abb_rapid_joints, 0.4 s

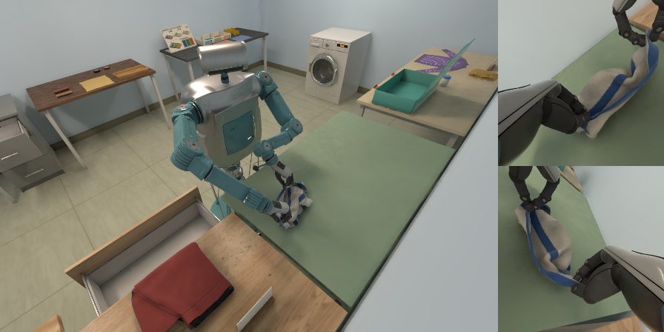R joints 106 33 -136 78 -27 20 121, 574 -176 888, 3 4 -100, 54 84 4, 2, tips 15 39 123, 21 54 124, 4 57 124. L joints 55 3 -76 98 7 -112 93, 456 -12 888, 6 3 -100, -92 -38 -7, 0, tips 12 -49 120, 21 -48 123, 3 -52 124. Torso joints 321. Base. Camera 963 -638 1745, -58 47 -67, 68 73 -7
T_ROB_R: MoveAbsJ [105.6,32.8,-136.1,78.1,-27.1,20.0,121.0], vmax, fine, tool0;
T_ROB_R: g_MoveTo 1.7;
T_ROB_R: Set_thumb [14.9,38.7,122.8];
T_ROB_R: Set_index [21.4,54.0,123.7];
T_ROB_R: Set_middle [4.4,56.8,123.9];
T_ROB_L: MoveAbsJ [55.4,3.0,-75.9,98.2,7.1,-111.7,93.3], vmax, fine, tool0;
T_ROB_L: g_MoveTo 0.0;
T_ROB_L: Set_thumb [11.6,-48.8,120.4];
T_ROB_L: Set_index [20.7,-47.6,123.1];
T_ROB_L: Set_middle [3.4,-52.5,124.1];
Set_torso [320.8];
Set_base [0.0,0.0,0.0];

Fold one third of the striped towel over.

T_ROB_R: MoveAbsJ [109.0,32.8,-139.1,81.5,-26.6,16.9,124.8], vmax, fine, tool0;
T_ROB_R: g_MoveTo 0.0;
T_ROB_R: Set_thumb [18.2,62.6,111.8];
T_ROB_R: Set_index [20.0,40.3,117.5];
T_ROB_R: Set_middle [4.4,48.8,120.9];
T_ROB_L: MoveAbsJ [56.3,4.2,-75.3,100.5,7.3,-112.3,92.1], vmax, fine, tool0;
T_ROB_L: Set_thumb [18.2,-64.9,112.1];
T_ROB_L: Set_index [19.5,-34.9,116.3];
T_ROB_L: Set_middle [4.4,-45.7,120.5];
